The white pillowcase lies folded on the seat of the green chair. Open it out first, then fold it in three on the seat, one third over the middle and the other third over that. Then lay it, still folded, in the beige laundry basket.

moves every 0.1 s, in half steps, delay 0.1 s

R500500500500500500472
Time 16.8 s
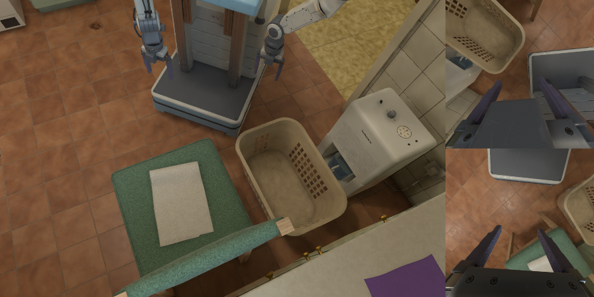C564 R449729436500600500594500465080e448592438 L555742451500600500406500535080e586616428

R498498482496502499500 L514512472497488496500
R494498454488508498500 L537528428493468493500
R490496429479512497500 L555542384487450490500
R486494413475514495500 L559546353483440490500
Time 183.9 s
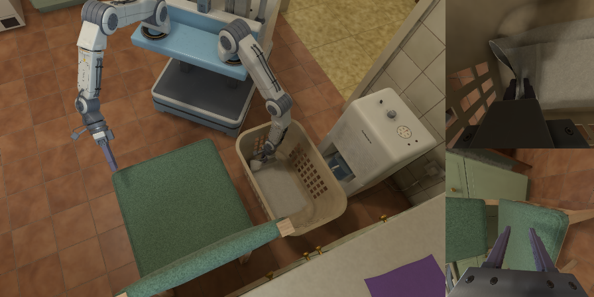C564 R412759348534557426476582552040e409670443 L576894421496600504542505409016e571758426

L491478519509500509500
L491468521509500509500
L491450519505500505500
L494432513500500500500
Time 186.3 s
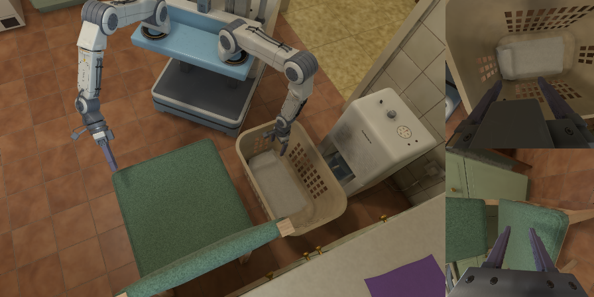C564 R412759347534557426476582552040e409670443 L582824409506600494542492409080e574690417

L509348479
L509356479
L506392485
L503436492500500500500
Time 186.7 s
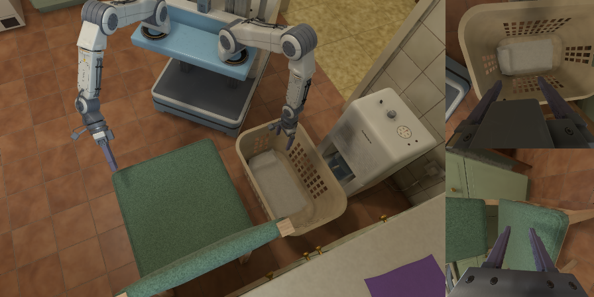C564 R412759348534557426476582552040e409670443 L583801405506600493542492409080e567669424

hold
hold
hold
L500500500
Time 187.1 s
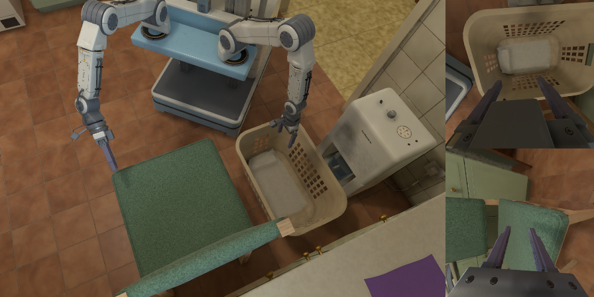C564 R412759348534557426476582552040e409670443 L584796405506600493542492409080e564663427

hold
hold
hold
hold
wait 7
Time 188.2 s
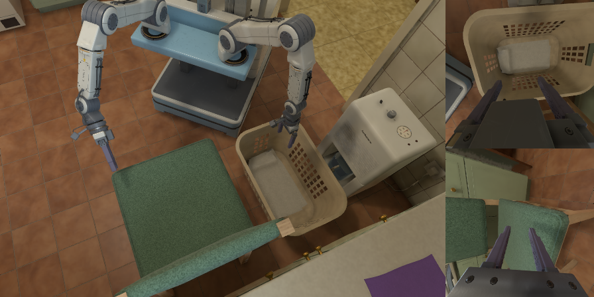C564 R412759348534557426476582552040e409670443 L584796405506600493542492409080e564663427

hold
hold
hold
hold
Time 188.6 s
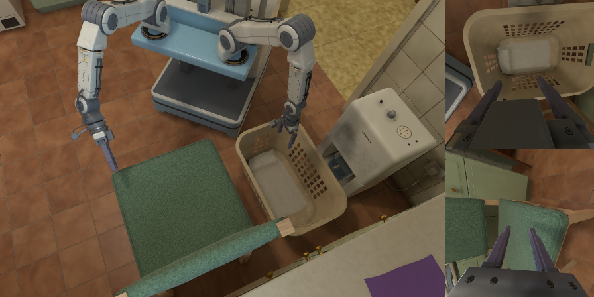C564 R412759348534557426476582552040e409670443 L584796405506600493542492409080e564663427

done
